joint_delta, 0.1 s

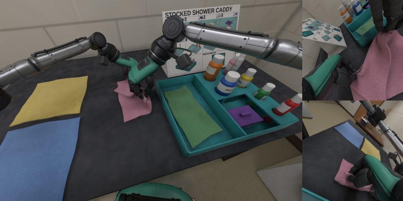R joints 105 24 -88 93 118 -66 -47, 448 72 92, 0 0 -100, -35 94 -1, 1, tips 15 35 124, 19 51 126, 2 52 126, -13 49 123, -27 49 110. L joints 94 46 -83 80 109 -60 -43, 608 150 28, 0 -1 -100, -35 94 -1, 3, tips 16 -39 124, 22 -57 125, 4 -57 126, -12 -51 122, -28 -53 109. Torso joints 170. Base. Head 6 37. Camera 180 9 387, 64 8 -77, 10 -100 -2

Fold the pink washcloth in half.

R499489498498495506508499t504532486i500481491m503489494r500499499l500501500 L499500500499501500499497t501486495i499509497m501505497r500500500 B500500500 E500500
